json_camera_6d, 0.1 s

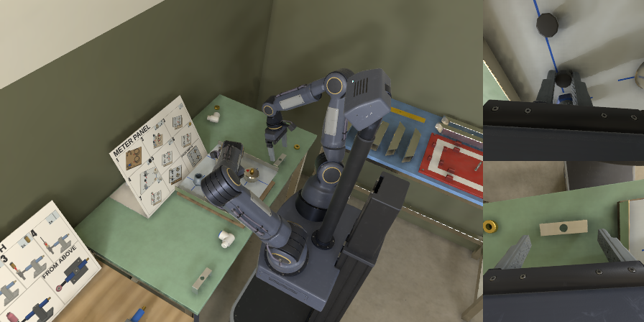R 162 -43 1798, 17 81 57, -53 56 -64, 102. L -55 122 1608, -10 70 70, 75 -41 52, 23. Base. Camera 1296, 10 -70 -70
{"right": {"position": [0.162, -0.043, 1.798], "rotation": [0.833, 0.194, -0.518, -0.528, 0.559, -0.639], "gripper": 0.102}, "left": {"position": [-0.055, 0.122, 1.608], "rotation": [-0.656, -0.577, 0.486, 0.748, -0.413, 0.520], "gripper": 0.023}, "base": [0.000, 0.000, 0.000]}

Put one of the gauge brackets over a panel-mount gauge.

{"right": {"position": [0.162, -0.043, 1.798], "rotation": [0.833, 0.194, -0.518, -0.528, 0.559, -0.639], "gripper": 0.102}, "left": {"position": [-0.055, 0.122, 1.608], "rotation": [-0.653, -0.580, 0.487, 0.751, -0.413, 0.515], "gripper": 0.038}, "base": [0.000, 0.000, 0.000]}
